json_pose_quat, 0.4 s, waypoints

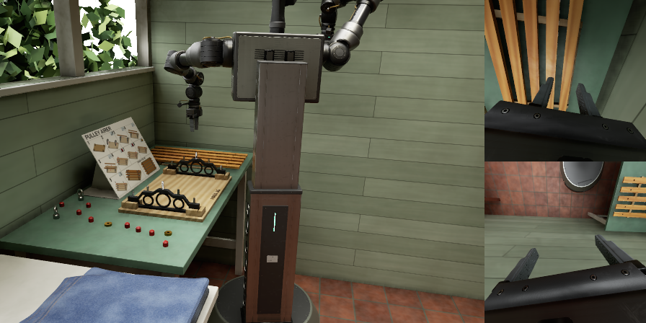R 430 -318 562, 0 0 -100, 0 100 0, 110. L 600 360 144, 0 0 -100, 93 -38 1, 45. Base. Camera -1631 262 642, 95 -8 -30, -7 -100 3
{"right": {"position": [0.430, -0.318, 0.562], "rotation": [0.000, 0.000, 1.000, 0.000], "gripper": 0.110}, "left": {"position": [0.600, 0.360, 0.144], "rotation": [0.003, 0.829, 0.559, 0.000], "gripper": 0.045}, "base": [0.000, 0.000, 0.000]}

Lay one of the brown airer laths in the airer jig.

{"right": {"position": [0.429, -0.318, 0.563]}, "left": {"position": [0.583, 0.488, 0.049], "rotation": [0.001, 0.791, 0.612, 0.000]}}
